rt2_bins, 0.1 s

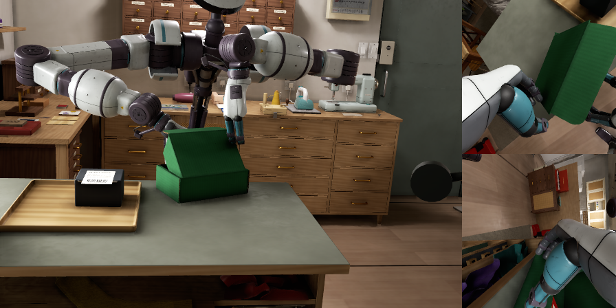R 580 -152 899, 63 24 -74, -36 93 0, 86, tips 14 -15 151, 30 91 155, 6 91 154. L 661 -52 1038, -50 27 -82, -81 19 56, 41, tips 21 -27 153, 30 -89 155, 6 -89 155. Base. Camera 2173 -510 1361, -93 27 -24, 27 96 6

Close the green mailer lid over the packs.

0 130 129 128 128 128 128 71 128 128 128 128 128 128 128 128 128 126 127 129 128 128 128 169 128 128 128 128 128 128 128 128 128 128 128 128
